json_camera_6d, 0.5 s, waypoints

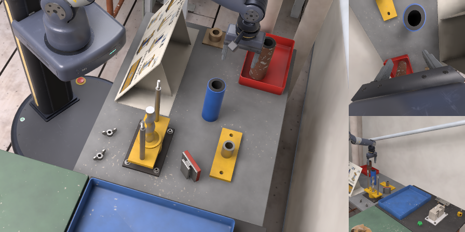R 200 -175 1482, -7 55 83, -96 -27 10, 82. Base. Camera 2080, 6 -55 -83
{"arm": {"position": [0.200, -0.175, 1.482], "rotation": [-0.280, 0.792, -0.543, -0.958, -0.269, 0.102], "gripper": 0.082}, "base": [0.000, 0.000, 0.000]}

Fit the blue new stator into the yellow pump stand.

{"arm": {"position": [0.134, -0.114, 1.454], "rotation": [-0.279, 0.789, -0.547, -0.958, -0.271, 0.099], "gripper": 0.082}, "base": [0.000, 0.000, 0.000]}
